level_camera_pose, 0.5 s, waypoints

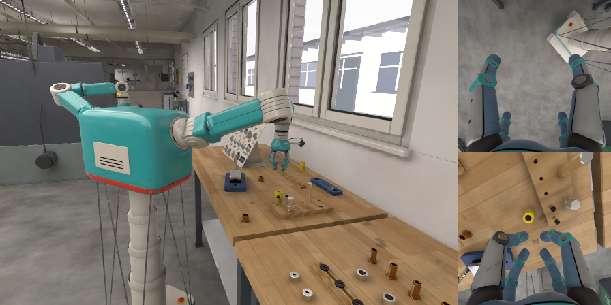R 220 354 1090, -1 100 -1, -79 -1 -61, 30, tips 0 -22 123, 21 0 123, 0 22 123, -22 0 123. L -593 251 1511, 0 100 0, 88 0 -48, 126, tips 0 73 123, 73 0 123, 0 -73 123, -73 0 123. Base. Camera 529, 0 26 97, 100 -1 0
R555589522499600499421499439030t500500500i500500500m500500500r500500500 L352563628500600500588500452126t500500500i500500500m500500500r500500500 B500500500

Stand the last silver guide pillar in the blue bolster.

R581590502499600499419499442030r499500500
